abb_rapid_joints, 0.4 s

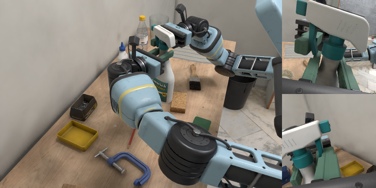R joints 90 30 -29 107 -101 48 -4, 589 -68 1211, 50 87 0, 87 -50 -1, 0. L joints 135 19 -105 65 18 67 -93, 547 -58 1188, -37 -93 -1, -93 37 -1, 30. Torso joints 380. Camera 354 660 1594, 28 -73 -62, -93 -37 0
T_ROB_R: MoveAbsJ [89.7,30.2,-28.9,107.4,-101.0,48.1,-4.3], vmax, fine, tool0;
T_ROB_R: g_MoveTo 0.0;
T_ROB_L: MoveAbsJ [134.9,18.6,-104.8,65.4,18.3,67.0,-92.9], vmax, fine, tool0;
T_ROB_L: g_MoveTo 30.4;
Set_torso [380.0];

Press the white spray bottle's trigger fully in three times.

T_ROB_R: MoveAbsJ [90.0,29.8,-28.8,105.9,-98.6,48.2,-7.1], vmax, fine, tool0;
T_ROB_R: g_MoveTo 0.5;
T_ROB_L: MoveAbsJ [135.0,18.2,-105.1,64.7,18.6,66.4,-91.8], vmax, fine, tool0;
T_ROB_L: g_MoveTo 1.3;
